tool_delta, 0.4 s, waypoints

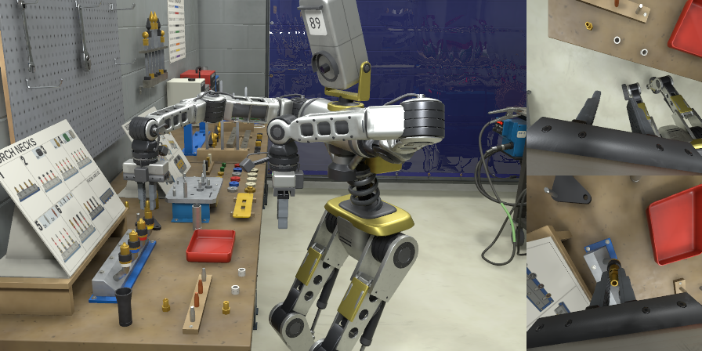R -307 481 1310, 0 100 0, 99 0 -14, 15. L 48 436 1102, 0 100 0, -1 0 100, 47. Base. Camera 618, 0 29 96, 100 -1 0

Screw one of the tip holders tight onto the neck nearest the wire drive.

R501500502499501500515 L500500500 B500500500
